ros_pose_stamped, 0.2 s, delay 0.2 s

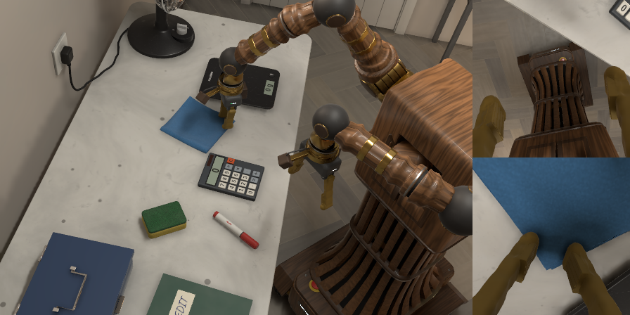R 381 -443 760, 0 0 -100, -34 -94 0, 27. L 425 -62 920, 0 0 -100, 0 -100 0, 100. Camera 1096 444 1965, -42 -48 -77, -82 56 10
right_pose: {position: {x: 0.3811, y: -0.4425, z: 0.7595}, orientation: {x: 0.985, y: -0.174, z: 0.001, w: 0.001}}
right_gripper: {position: 0.0274}
left_pose: {position: {x: 0.4254, y: -0.0616, z: 0.9196}, orientation: {x: -1.000, y: 0.000, z: 0.000, w: 0.001}}
left_gripper: {position: 0.1000}

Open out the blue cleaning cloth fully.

right_pose: {position: {x: 0.3813, y: -0.4427, z: 0.7577}, orientation: {x: 0.985, y: -0.174, z: 0.001, w: 0.001}}
right_gripper: {position: 0.0174}
left_pose: {position: {x: 0.4257, y: -0.0618, z: 0.9194}, orientation: {x: -1.000, y: 0.000, z: 0.000, w: 0.001}}
